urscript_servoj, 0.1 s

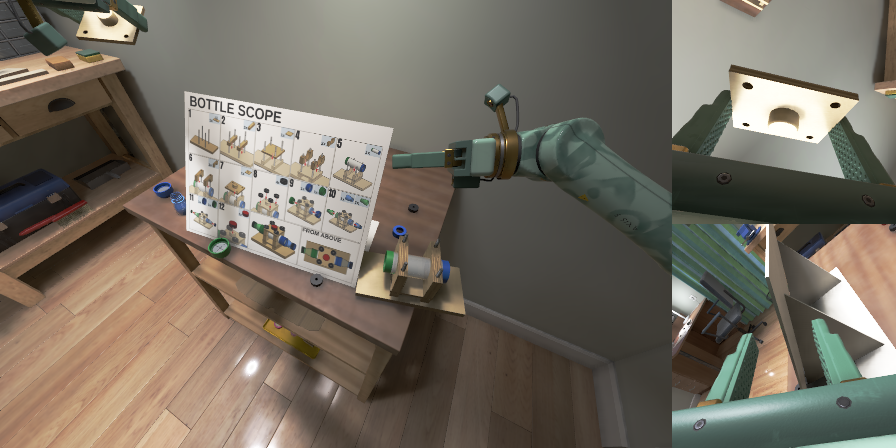R joints 73 48 -52 102 137 -52 -7, 573 -85 984, 19 96 -22, 82 -28 -50, 50. L joints 145 54 -115 82 95 -63 51, 720 400 1140, 83 9 -55, -5 100 8, 85. Torso joints 191. Base. Head 3 48. Camera 214 4 1221, 67 3 -74, 5 -100 0
servoj([1.2751, 0.8464, -0.9134, 1.7884, 2.3955, -0.9044, -0.1167]) # right
rq_move(140) # right
servoj([2.5360, 0.9388, -2.0087, 1.4361, 1.6651, -1.0968, 0.8917]) # left
rq_move(58) # left
set_torso([0.191])
set_base([0.000, 0.000, 0.0000])
set_head([0.0516, 0.8331])

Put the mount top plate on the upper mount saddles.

servoj([1.2913, 0.7914, -0.9446, 1.7751, 2.3297, -0.8662, -0.0917]) # right
rq_move(81) # left
set_base([0.000, 0.000, 0.0002])
